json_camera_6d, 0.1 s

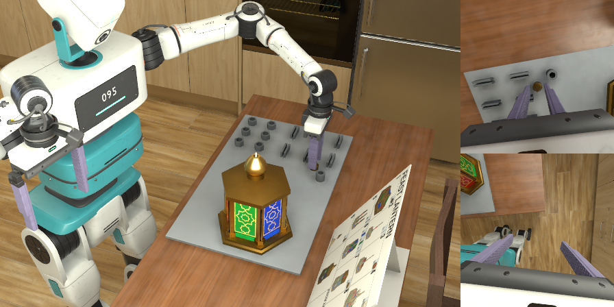R -353 103 1234, 1 79 61, -57 50 -65, 128. L 244 20 1745, 0 79 61, -39 56 -73, 37. Base. Camera 1997, -1 -79 -61
{"right": {"position": [-0.353, 0.103, 1.234], "rotation": [0.819, 0.343, -0.461, -0.574, 0.502, -0.647], "gripper": 0.128}, "left": {"position": [0.244, 0.020, 1.745], "rotation": [0.920, 0.237, -0.312, -0.391, 0.562, -0.729], "gripper": 0.037}, "base": [0.000, 0.000, 0.000]}

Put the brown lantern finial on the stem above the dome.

{"right": {"position": [-0.353, 0.104, 1.234], "rotation": [0.819, 0.344, -0.460, -0.574, 0.502, -0.647], "gripper": 0.128}, "left": {"position": [0.245, 0.030, 1.753], "rotation": [0.920, 0.235, -0.313, -0.392, 0.561, -0.729], "gripper": 0.037}, "base": [0.000, 0.000, 0.000]}
